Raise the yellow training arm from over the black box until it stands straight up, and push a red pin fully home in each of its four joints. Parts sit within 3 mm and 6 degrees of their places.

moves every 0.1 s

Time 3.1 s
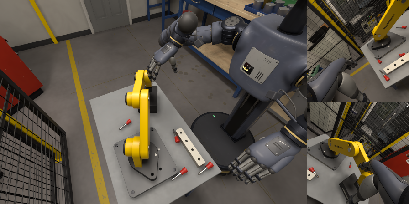C551 R508611380500600500410500456096t515488623i521606624m504606625r487607622l472604602e515610454 L568621289500600500590500544096t515512623i521394624m504394625r487393622l472396602e635627263

Lt500499500i500501500m500501500r500501500
R497496508e501493511 L493498506500501501500t500496501i500502501r500502500l500501501e494495498
R491489520e503481529 L481496515499501503500t500489503i500506502m500504501e485487496
R485488533e509474547 L470495526498502506500t500500501i500501500m500501500e477481495
R480491544e518476559 L462496535497504509500i500499500e472477496
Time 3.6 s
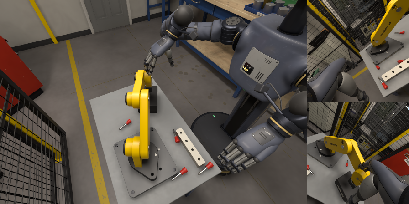C551 R503607390500600500410500456096t515488623i521606624m504606625r487607622l472604602e517603466 L558619298494600498591507541094t515507625i521399626m504396626r488395622l472397603e629622261

R478497549e525487559 L459496540496505512500e468477499
R476503549 L460496542495505515500e464487505
R476507545 L461497544495506517500e460502514
R477507540 L462497545494508518500
R481507532 L463498546493508519500
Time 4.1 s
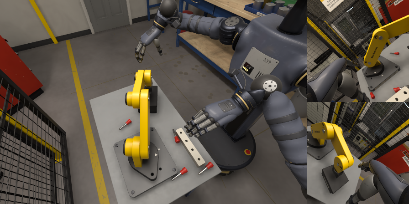C551 R491609415500600500410500456096t515488623i521606624m504606625r487607622l472604602e532599493 L536617321464593490589537528096t515510624i521397625m504395625r488395622l472397603e609618267

R485507525 L464500547493508521500
R491504515 L465501547493509522500
R497501506 L466502546493509522500
L467502545493509523500
R500500499 L467502546493509524500
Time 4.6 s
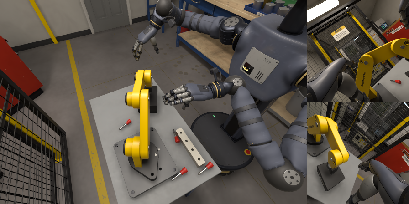C551 R488611421500600500410500456096t515488623i521606624m504606625r487607622l472604602e538598499 L516617347428569488569572508096t515510624i521397625m504395625r488395622l472397603e594628281

L465503546492509524500e485516525
L463504543492510523500e485511524
L461505540492510522500e486511524
L460507536493509522500e485510527
L460507530494507519500e485506526
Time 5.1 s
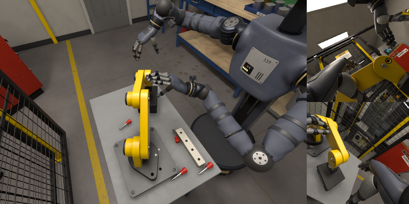C551 R488611421500600500410500456096t515488623i521606624m504606625r487607622l472604602e537598498 L497617369407535495536593489096t515510624i521397625m504395625r488395622l472397603e585635296

L462507522495506514500e485502524
L467506512497504509500e488499519
L474505504499502504500e490497514
L483503500500501502500
hold
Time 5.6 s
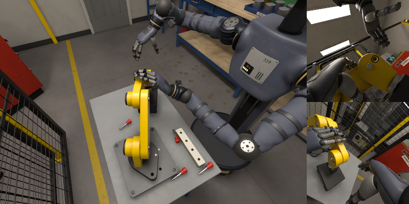C551 R488611421500600500410500456096t515488623i521606624m504606625r487607622l472604602e537598498 L481620376402520499520596482096t515510624i521397625m504395625r488395622l472397603e579634305

hold
L500500499
hold
Lt500493501i500504500m500505500r500505500l500502501
L500502500t500486501i500511500m500512500r500512500l500507504
L500503499t500487500m500512500r500512500
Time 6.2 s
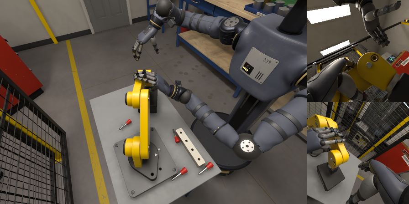C551 R488611421500600500410500456096t515488623i521606624m504606625r487607622l472604602e537598498 L481620376402520500520596482081t515501625i521406627m504403625r488403622l472401605e579634305

Lt500490500i500506499m500512500r500512500l501506503
Lt500489500i500494499m500512500r500512500l501508503
Lt500486500m500499500r500499500l501509503
R500500500 L500501500500500499500t500488500i500506501m500502500r500501500l500505502
Lt501472497i500519501m500507500r500503500
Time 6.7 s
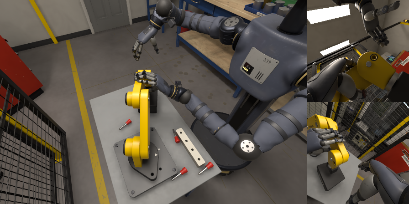C551 R488611421500600500410500456096t515488623i521606624m504606625r487607622l472604602e537598498 L481621376402521499520596482072t515493625i521406626m504406625r487407621l472409608e580634305

Lt503459491i499527499m500514499r500507500l500503501
Lt503456490m500515499r500508500
hold
Lr501508500l500504501
L498498499501499499500
L493494497503497499500
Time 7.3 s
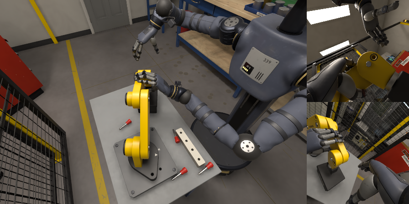C551 R488611421500600500410500456096t515488623i521606624m504606625r487607622l472604602e537598498 L480620376402520499520596482069t516492625i521408626m504408625r487408621l472410609e579634305

L487488493506494500500
L481480487509490501500t502456489l500501500
L477472482512487501500e484485518
L475471478513486501500e479474516
L476471475512485502500i499519500m500511499l499500500e479470516
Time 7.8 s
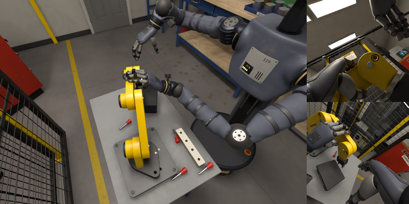C551 R488611421500600500410500456096t515488623i521606624m504606625r487607622l472604602e538598499 L469613371403520486521598499069t516494624i521410626m504409626r488410621l473411609e573629314

L478472472512485502500e482469514
L481473469512486503500e484470513
R502499498 L485474468512486503500e487470511
L490475469512487503500e489473510
L495476469512489504500e494481505
